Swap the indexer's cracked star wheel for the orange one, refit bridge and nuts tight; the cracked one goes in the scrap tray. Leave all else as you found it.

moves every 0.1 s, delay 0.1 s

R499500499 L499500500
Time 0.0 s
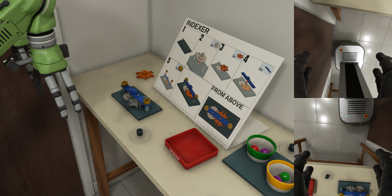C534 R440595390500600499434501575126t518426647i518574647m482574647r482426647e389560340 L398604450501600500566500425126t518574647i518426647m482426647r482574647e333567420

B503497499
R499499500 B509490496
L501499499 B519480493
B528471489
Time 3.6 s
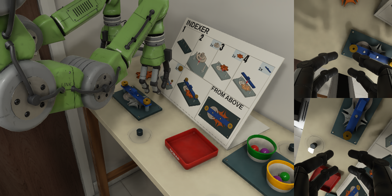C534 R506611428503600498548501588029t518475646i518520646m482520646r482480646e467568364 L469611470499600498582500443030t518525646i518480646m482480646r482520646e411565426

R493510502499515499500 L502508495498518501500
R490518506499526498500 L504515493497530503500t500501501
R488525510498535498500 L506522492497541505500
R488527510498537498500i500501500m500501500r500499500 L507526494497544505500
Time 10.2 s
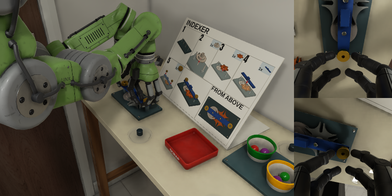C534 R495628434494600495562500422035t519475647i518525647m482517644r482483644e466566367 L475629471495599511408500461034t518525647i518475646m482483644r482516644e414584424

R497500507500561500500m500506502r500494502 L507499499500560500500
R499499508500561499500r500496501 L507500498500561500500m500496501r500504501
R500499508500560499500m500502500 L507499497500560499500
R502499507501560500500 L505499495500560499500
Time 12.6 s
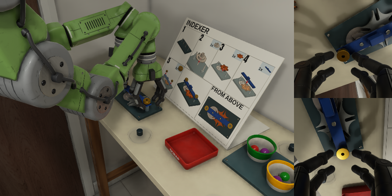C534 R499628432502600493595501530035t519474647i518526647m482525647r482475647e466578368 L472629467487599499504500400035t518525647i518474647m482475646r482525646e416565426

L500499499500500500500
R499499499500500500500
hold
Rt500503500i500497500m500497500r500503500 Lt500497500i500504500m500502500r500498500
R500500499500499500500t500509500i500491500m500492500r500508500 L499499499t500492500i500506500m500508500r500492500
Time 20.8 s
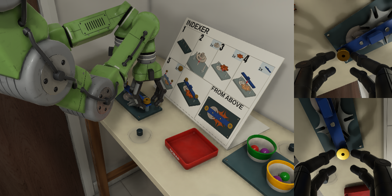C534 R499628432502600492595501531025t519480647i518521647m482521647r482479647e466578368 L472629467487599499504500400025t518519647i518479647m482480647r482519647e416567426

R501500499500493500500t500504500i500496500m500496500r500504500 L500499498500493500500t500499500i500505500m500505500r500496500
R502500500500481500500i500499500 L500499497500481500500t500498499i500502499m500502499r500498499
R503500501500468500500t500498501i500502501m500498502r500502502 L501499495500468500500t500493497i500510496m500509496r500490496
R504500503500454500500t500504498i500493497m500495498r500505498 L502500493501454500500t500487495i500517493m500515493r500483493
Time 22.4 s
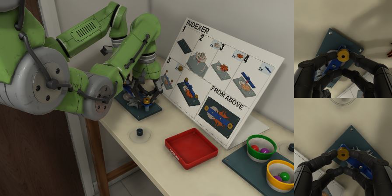C534 R499629440501600507400501495019t519483646i518518646m482506642r482494642e465576366 L482629466513599497522500598020t518518646i518482646m482493642r482505642e410582424

R491498495500439500500 L498498507500439500500
R492498493500439500500 L496499506500439500500
R493498492500440500500 L495499505500439501500
R494499491500440500500 L494499504500439501500
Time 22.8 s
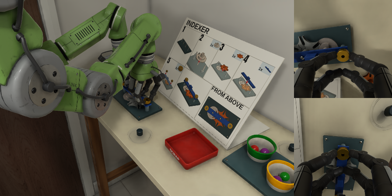C534 R495628439495600505441501419019t519483646i518518646m482506642r482494642e465574366 L481628470510599508438500578020t518517646i518482646m482493642r482505642e410584423

R496499490499439500500 L492499502500440501500
R498499489499439500500 L491499501500440500500
R500499490500439500500e501487502 L491499499500439500500e504501501
R502499491500440500500e501492501 L491499498500439501500e509497504
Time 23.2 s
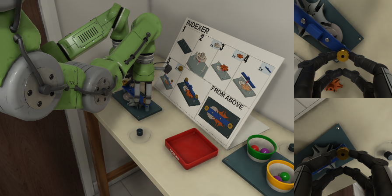C534 R494629436493600499526501403019t519483646i518518646m482506642r482494642e466570366 L477628472501599513400501501020t518517646i518481646m482493642r482505642e412584424

R504499491500440500500 L492499497500439501500
R505499493500439500500e501488502 L493498495500439501500e507499504
R506498494500439500500e501490501 L494498494500440500500e509498506
R507498495500439500500e500489501 L496499493500440500500e506499504
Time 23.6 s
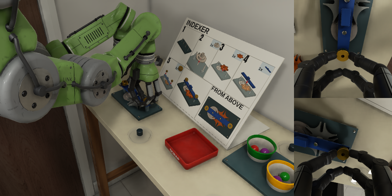C534 R496628433496600494591501458020t519483646i518518646m482506642r482494642e466567367 L473628470490599508436500423020t518517646i518481646m482493642r482505642e415583425

R507499497500443500500 L497498493500443500500
R504499498500464500500 L499498495500464500500
L500499498500487500500
R500499499500498500500 L500499500500498500500
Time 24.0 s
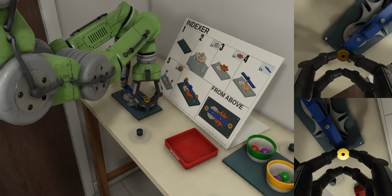C534 R498628432500600492599501512019t519483646i518519646m482506642r482494642e465564367 L472628468487599502485500401020t518517647i518482646m482493642r482505642e417583427

hold
L500498500
hold
hold
R499499498500502499500t499511496i501484494m500494497r500507497 L500499500500503500500t500488496i499516494m500507497r500493497
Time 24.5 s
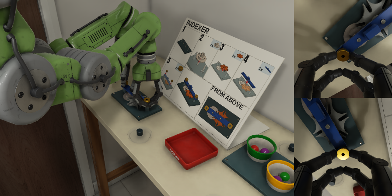C534 R498628432500600492599501512019t519483646i518518646m482506642r482494642e466564367 L472628468487599501486499401020t518517647i518482646m482493642r482505642e417583427

R498499498500507499500t500504499i500494498m500498499r500502499 L500499501500508500500t500496499i500506499m500502499r500497499
R496499499500520500500t500499500i500501500m500501500r500499500 L500499502501521500500t500501500i500499500m500499500r500501500
R494499499500534500500t500499500i500501500m500501500r500499500 L501499503501535500500m500499500r500501500
R493498500500547500500t500498500i500501500m500502500r500498500 L503499504500548500500t500501500i500498500m500498500r500502500
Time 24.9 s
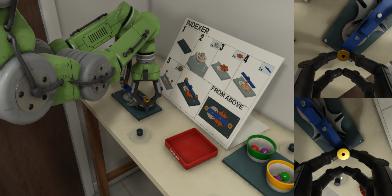C534 R497628432498600492599500484023t519481647i518521646m482507642r482493642e465565367 L472628469488599505458500409024t518519647i518480647m482492643r482506643e417583426

R492498503501556500500t500498500i500502500m500502500r500498500 L504499505500556500500t500502500i500498500m500498500r500502500
R493499505501560500500t500494500i500505500m500508501r500492501 L505499505500559499500t500505500i500495500m500492501r500508501
R494500506500561500500i500506500m500513503r500487503 L506500503500560500500t500507500i500494500m500488503r500514503
R496500507500561500500i500504500m500513503r500487503 L507500501500560500500t500504500i500497500m500487503r500514503
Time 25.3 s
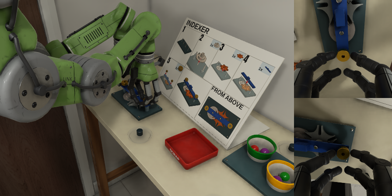C534 R495628435493600496553500415033t519476647i518525646m482514643r482486643e466568367 L475628472496599512404500471033t518524647i518476647m482485644r482513644e414583424

R498499507500560500500i500501500m500510503r500490503 L507500499500560500500r500511502
R499500507500560500500m500506502r500494502 L507498498500561499500m500494501
R501499507501560500500 L506499496500561500500r500504501
R503499507500561500500m500502500r500498500 L506499494500560500500
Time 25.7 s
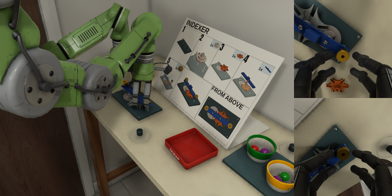C534 R495628438493600503469500405035t519475647i518526646m482524646r482476646e466572367 L479628471507599510417500556035t518526647i518475647m482476646r482524646e411584423

R504499506500561500500 L505500493500560500500
R506500505500560500500m500501500r500499500 L504499493500560499500
R507500503500560500500 L502499492500561499500
R507499501500560500500 L500499491500560500500
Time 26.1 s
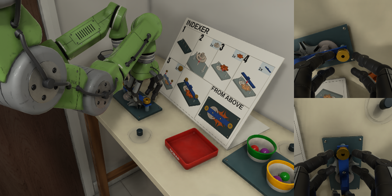C534 R498628440498600507403500475035t519475647i518526646m482525646r482475646e466574367 L482628467513599500503500600035t518526647i518475647m482475646r482525647e411583424

R507499499500561499500 L498499491500560500500
R507499498500561499500 L496499492500560500500
R507499497500561500500 L495499493500561500500
R506499495501560500500 L494500494500561500500
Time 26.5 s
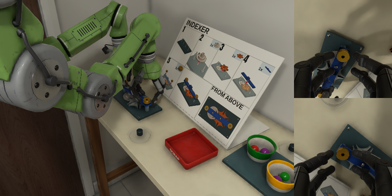C534 R500628440504600506414501550035t519475647i518526646m482525646r482475646e466576367 L480628464509599491571500570035t518526647i518475647m482475646r482525647e412580426

R505499493500560500500 L493500495500561499500
R503500491500560500500 L492499496500560499500
R503499491500561500500 L491498497500561500500
R500499491500561500500 L491499499501561500500
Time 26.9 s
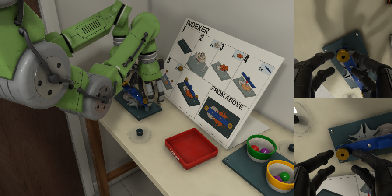C534 R502628436507600500496500600035t519475647i518526646m482525646r482475646e465577367 L476628462497599487597500478035t518526647i518475647m482475646r482525647e415575427

R499498491500561500500 L492500501500561500500
R497499491500560500500 L493499504500560500500
R496499492500560500500 L494499505500560500500
R494500493500560500500 L496499505500560500500
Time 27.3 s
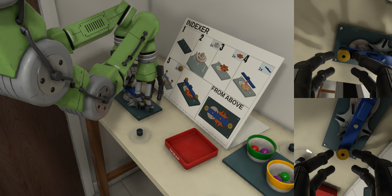C534 R501628434505600495567500575035t519475647i518526646m482525646r482475646e466577367 L473628465489599492554499416035t518526647i518475647m482475646r482525647e416570427

R493500494500556500500 L496500505500557500500
R495500496500536500500 L498499503500536500500
L499499500500514500500
R500499499500502500500e501501501 Le501492500
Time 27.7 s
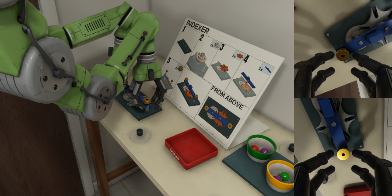C534 R499628432502600493596501529035t519475647i518526646m482525646r482475646e466578368 L472628467487599499502499400035t518526647i518475647m482475646r482525647e416568426

hold
L499500499
hold
Rt500503500i500497500m500498500r500502500 Lt500496500i500503500m500502501r500497500
R499500499500499500500t500508500i500492500m500492500r500508500 L500499499501499500500t500494500i500505500m500507501r500495500
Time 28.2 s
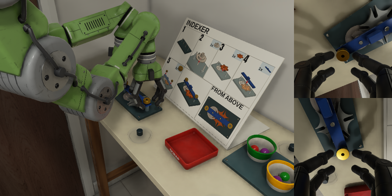C534 R499628433502600493596501529035t519475647i518526646m482525646r482475646e466578368 L472629467487599499503499400035t518526647i518475647m482475646r482525647e416566426

Rt500501500i500498500m500498500r500502500 L500499499501498500500t500494499i500505500m500510500r500495500
R500500499500497500500t500506498i500491497m500491497r500509497 L500499499500497500500t500494500i500505500m500506500r500495500
R501499499500493500500t500504500i500496500m500497500r500503500 L500499498500494500500t500494500i500505500m500505500r500495500
R502499500500481500500i500500501m500497501r500503501 L500499497500481500500t500499500i500503500m500501500r500498500
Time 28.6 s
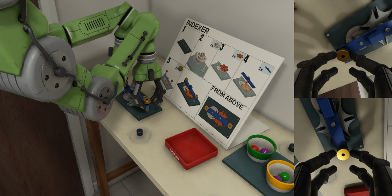C534 R499628433502600492594501533023t519481646i518520646m482518645r482482645e466578368 L472629467487599499506500400024t518519647i518480647m482483647r482519647e416566426

R503499501500468500500t500498501i500502501m500498502r500502502 L500499495500468500500t500494497i500509497m500508497r500493497
R504500503500454500500t499503499i500496499m500498500r500502500 L502499494500454500500t500489495i500517493m500515493r500486494
R504500505500445500500t499509497i500487496m500490496r500510496 L504499494500444500500t500484493i500522490m500520490r500481491
R503499506501440500500t500516494i500478492m500482492r500518492 L505499495500440500500m500514494r500486494
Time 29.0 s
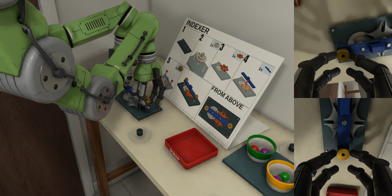C534 R501628434505600494565501576023t519481647i518520647m482516647r482484646e466578368 L473629464489599492556500417021t518518647i518482646m482494643r482509643e416569427

R502499507501440500500t500516494i500477491m500482492r500518492 L506499496501440500500t501483493i500522491m500510496r500490496
R501499508500439500500t500516494i500477491 L507499497501439500500
R499499508500439500500 L507499498501439500500t501484494
R497499507500440500500 L507499501500439499500
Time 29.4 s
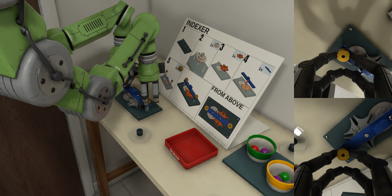C534 R502629437507600501471501596019t519483647i518518646m482506642r482494642e466577367 L477629462500599487600500502020t518518647i518482646m482496642r482507643e414574427

R495499506501440500500 L506499502500439499500
R493499505501439500500 L505499504500440500500
R492499503500439500500 L504499505500440500500
R491499502500440500500 L503499506500439500500
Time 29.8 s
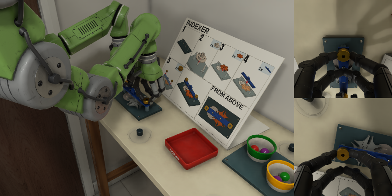C534 R500628439504600506412500548019t519483647i518518646m482506642r482494642e466576366 L480628464509599491570500571020t518518647i518483646m482496642r482507643e411579425

R491499500500440500500i500479491m500492496r500508496 L502499507500439500500
R490499498501440500500 L500499507500439501500
R491499497501439500500 L498499507501439501500
R491499495500439500500 L496499507501439500500
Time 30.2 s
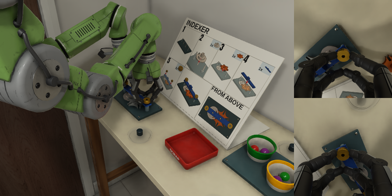C534 R497628440497600507412501452019t519483647i518518646m482506642r482494642e466575366 L482628468512599503478500597020t518518647i518482646m482496642r482507643e410582424

R492499493500439500500 L494498506500440500500
R494499492500439500500t500515494i500480492m500492497r500507497 L493499505500440500500
R496499491500439500500m500493497 L492499503500439500500
R497499490500440500500 L492499501500439500500
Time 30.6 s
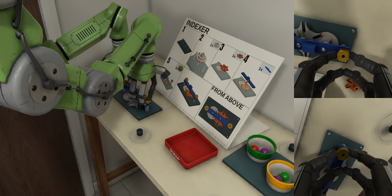C534 R495628438493600503471501404019t519483647i518518646m482506642r482494642e466573366 L479628471507599511416500554020t518518647i518482646m482496642r482507643e411583423

R499499491500440500500t500514494i500481493 L491499500500439500500
R501499491500439500500 L491499498500439500500i500521492m500509496r500491496
R503499491500439500500 L492499496500440500500
R505499492500440500500 L492499494500440500500
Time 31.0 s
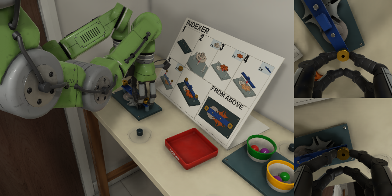C534 R495628435493600497556501417020t519483647i518519647m482506642r482494642e466570367 L475628472496599512405500468020t519517647i518482647m482496642r482507643e414583424

R506499494500440500500 L493499493500440500500
R507500496500439500500 L495498493500439500500t500486494i501520491m500508496r500492496
R507500497500443499500 L497498493500444500500t500487495i501519492m500507497r500493497
R504499498500464499500 L499499495500464500500i501519493
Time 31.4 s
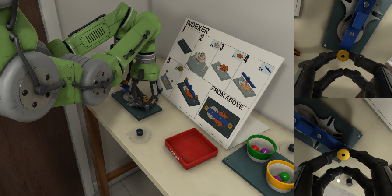C534 R498628433499600493600501499019t519483646i518519647m482506642r482494642e465567367 L472628468488599504473500404020t518517647i518482647m482496642r482508643e417582426

R501500499500486500500 L500499498500486500500i501518493m500506497
Li501518493
hold
Rt499510496i500484494m500495498r500505498e501492501 L500499500500501500500t500490496i501513495m500505498r500495498e501501501
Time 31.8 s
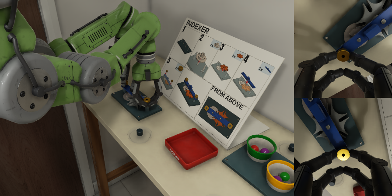C534 R498628432500600493599501512019t519483646i518519647m482506642r482494642e465566367 L472628468487599502485500401020t518518647i518482647m482496643r482508643e417582427

R499499499500502500500t500503499i500494498m500498499r500502499 L500499500500503500500t500497499i500505499m500502500r500498500
R498499498500507500500t500499500i500501500m500501500r500499500 L500499500500507500500t500501500i500499500m500499500r500501500
R497499499500520500500t500499500i500501500m500501500r500499500 L501499501500520500500t500501500m500499500r500501500
R495499499500534500500t500498500i500501500m500502500r500498500 L501499503500535500500t500501500i500498500m500498500r500502500
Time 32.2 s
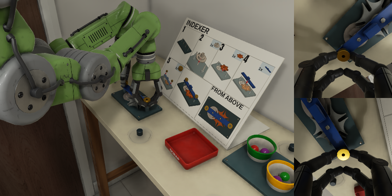C534 R498628432500600493600501504023t519482647i518521647m482507643r482493643e465565367 L472628468487599503478500403023t518520647i518481647m482495643r482509643e417583427

R493499501500547500500t500498500i500502500m500502500r500498500 L502499505500547500500t500502500i500498500m500498500r500502500
R492499502500555500500t500495500i500505500m500508501r500492501 L504499505500555500500t500505500i500494500m500492501r500507501
R493499503500559500500t500494500i500506500m500513503r500487503 L505499504500559500500t500506499i500493499m500485502r500512502
R494499504500559500500i500503500m500514503r500487503 L506500502500559500500t500504499i500496499m500485502r500512502
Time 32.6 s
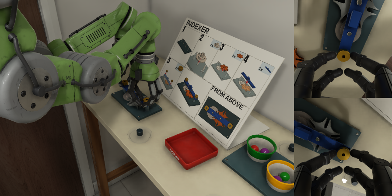C534 R495628434495600494578500438030t519478647i518524647m482512643r482488643e466567367 L474628471492599510419499441031t518523647i518477647m482490644r482513644e415583425

R495499506500559500500i500501499m500510502r500490502 L507500501500558499500t500501500i500499500m500488502r500509502
R497499507500559500500i500499499m500506501r500494501 L507500500500558499500r500505501
R499500506500559500500 L506499498500559500500r500503501
R500500506500559500500 L506499496500559500500m500498501
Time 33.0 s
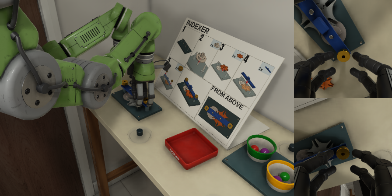C534 R494628436492600500503500400035t519474647i518526646m482524646r482476646e466571367 L478628472503599512403500523036t518526647i518474647m482476646r482524646e412584424

R502500506500559500500 L506499494500559500500
R503499506501559500500m500501500 L505500493500559500500
R505499506501559500500r500499500 L503499492500559499500r500501500
R507499504500559500500 L502499492500559499500
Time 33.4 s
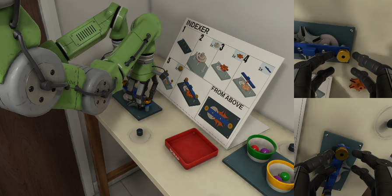C534 R495628439495600506426501432035t519474647i518525646m482525646r482475646e466574366 L481628469511599506455500589035t518526647i518475647m482474647r482525647e410583424

R508500502500560500500 L500499492500559500500
R507500501500559500500 L499499492500559500500
R507499500500559500500 L497500492500559500500
R508499498500559500500 L496499492500559500500
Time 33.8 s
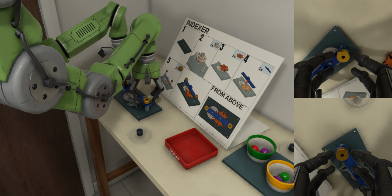C534 R499628440501600508401500512035t519474647i518525646m482525646r482475646e465575366 L481628465512599495538500592035t518526647i518475647m482474647r482526647e412581425

R507499495500559500500 L495499493500559500500
R506499493500559500500 L494499494500559499500
R504499492500559500500 L493499496500560499500
R503499492500560500500 L492499498501560500500
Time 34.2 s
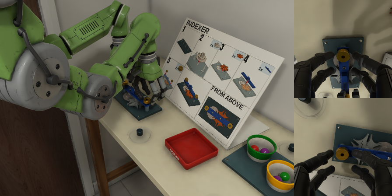C534 R502628438506600504445500584035t519474647i518525646m482525646r482475646e465577366 L479628463504599487595500531035t518526647i518475647m482474647r482526647e414577427

R501499491500559500500 L491499499500559500500
R500499490500559500500 L491499501500559500500
R498500490500559500500 L493499503500559500500
R497500492500555500500 L494499503500556500500
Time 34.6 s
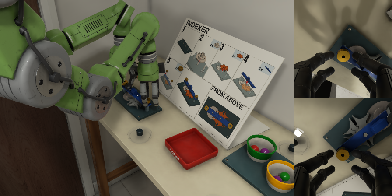C534 R502628435507600498528500596035t519474647i518525646m482525646r482475646e465577367 L474628463494599489585500448035t518526647i518475647m482474647r482526647e416572427

R497500495500535500500 L496499502500536500500
R499499497500513500500e501501501 Le501492500
R499499498
hold
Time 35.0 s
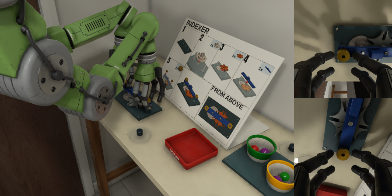C534 R501628433505600495565500576035t519474647i518525646m482525646r482475646e466578367 L473628464489599492556500417035t518526647i518475647m482474647r482526647e416568427

hold
Rt499503500i500498500m500498500r500502500 Lt500496500i500503500m500503500r500497500
R500499500500499500500t499509500i500492500m500492500r500508500 L499499498500499500500t500494500i500509500m500509500r500492500
R501499500500497500500t500502500i500498500m500499500r500501500 L499499498500497500500t500494500i500505500m500505500r500490500
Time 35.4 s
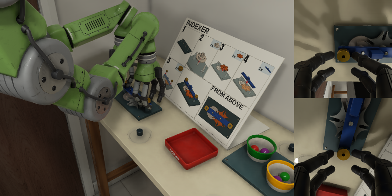C534 R501628434505600495565500576029t518478647i518523646m482523646r482477646e466578367 L473628464489599492556500417029t518522647i518477647m482477647r482523647e416568427

R501499500500493500500t500505498i500492498m500493498r500507498 L500499498500493500500t500494500i500505500m500505500r500495500
R501499502500481500500t500501500i500497500m500497500r500503500 L501499498500481500500t500498500i500501500
R501499503500468500500t500500501i500496501 L503499497501468500500t500495498i500507498m500507498r500496498
R502499505500455500500t500499500i500502500m500498501r500502501 L504499497501455500500t500491496i500513495m500511496r500490496
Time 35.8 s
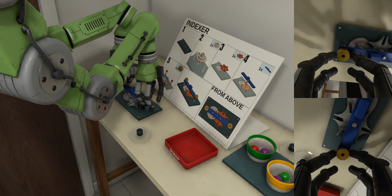C534 R502628435506600496542501591024t518480647i518519647m482518646r482482646e466577367 L474628463492599490576500435023t518519647i518481647m482483646r482517646e416570427

R501500506500446500500t500499500i500502500m500497501r500503501 L505499497500445500500t500489495i500516494m500514494r500487495
R499500507500442500500t500505499i500494498m500496499r500504499 L507499498500441500500m500510496
R497499507501440500500t500510497i500487496m500491496r500509496 L507499499500441500500t500488496i500515495m500506498r500494498
R495498506501441500500t500512496i500483494m500487494r500513494 L507498501500441500500
